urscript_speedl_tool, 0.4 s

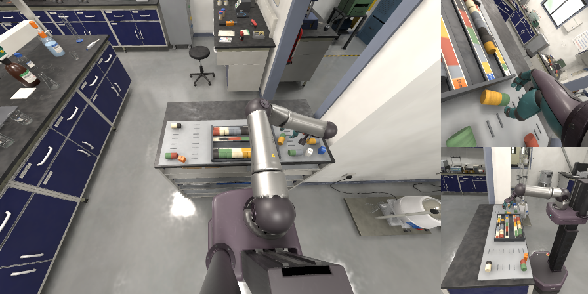R 397 715 521, 2 98 21, -62 -16 77, 49, tips 15 15 124, 23 79 125, 6 79 125, -10 41 66, -21 39 59. Base. Camera 798, 0 86 51, 100 0 0

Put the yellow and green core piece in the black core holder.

speedl(in_tool([-0.018, -0.006, 0.015, 0.21, 0.27, -0.79]), a=5)
rq_move(124)
set_thumb([0.000, 0.000, 0.000])
set_index([0.000, 0.000, 0.000])
set_middle([0.000, 0.000, 0.000])
set_ring([0.000, 0.000, 0.000])
set_little([0.000, 0.000, 0.000])
set_base([0.000, 0.000, 0.000])
